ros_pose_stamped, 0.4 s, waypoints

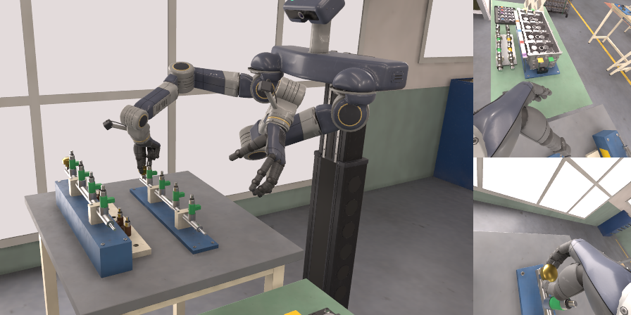R 496 -329 97, 0 -1 -100, -66 -75 1, 29, tips 14 25 124, 23 68 125, 5 69 125, -10 43 56, -22 42 51. L 475 269 273, 66 -31 -68, -6 -93 36, 96, tips 15 12 123, 21 -106 124, 4 -106 125, -13 -107 122, -28 -104 102. Base. Camera 1065 1145 647, -52 -80 -31, -85 53 4
right_pose: {position: {x: 0.4964, y: -0.3289, z: 0.0971}, orientation: {x: 0.935, y: -0.354, z: 0.002, w: 0.004}}
right_gripper: {position: 0.0286}
right_thumb: {thumb_x: 0.0142, thumb_y: 0.0248, thumb_z: 0.1244}
right_index: {index_x: 0.0232, index_y: 0.0684, index_z: 0.1253}
right_middle: {middle_x: 0.0055, middle_y: 0.0685, middle_z: 0.1248}
right_ring: {ring_x: -0.0100, ring_y: 0.0432, ring_z: 0.0558}
right_little: {little_x: -0.0218, little_y: 0.0420, little_z: 0.0512}
left_pose: {position: {x: 0.4755, y: 0.2686, z: 0.2725}, orientation: {x: 0.916, y: 0.037, z: 0.354, w: 0.183}}
left_gripper: {position: 0.0960}
left_thumb: {thumb_x: 0.0150, thumb_y: 0.0120, thumb_z: 0.1231}
left_index: {index_x: 0.0211, index_y: -0.1057, index_z: 0.1242}
left_middle: {middle_x: 0.0040, middle_y: -0.1063, middle_z: 0.1253}
left_ring: {ring_x: -0.0126, ring_y: -0.1069, ring_z: 0.1216}
left_little: {little_x: -0.0281, little_y: -0.1044, little_z: 0.1022}
base: {forward: 0.0000, left: 0.0000, turn_left: 0.000}

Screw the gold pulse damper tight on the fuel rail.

right_pose: {position: {x: 0.4957, y: -0.3293, z: 0.0970}, orientation: {x: 0.866, y: -0.499, z: 0.001, w: 0.002}}
right_gripper: {position: 0.0135}
right_thumb: {thumb_x: 0.0174, thumb_y: 0.0424, thumb_z: 0.1202}
right_index: {index_x: 0.0229, index_y: 0.0615, index_z: 0.1240}
right_middle: {middle_x: 0.0060, middle_y: 0.0617, middle_z: 0.1229}
right_ring: {ring_x: -0.0101, ring_y: 0.0435, ring_z: 0.0556}
right_little: {little_x: -0.0211, little_y: 0.0412, little_z: 0.0519}
left_pose: {position: {x: 0.4751, y: 0.2676, z: 0.2728}, orientation: {x: 0.916, y: 0.037, z: 0.355, w: 0.183}}
base: {forward: -0.0001, left: 0.0001, turn_left: 0.000}
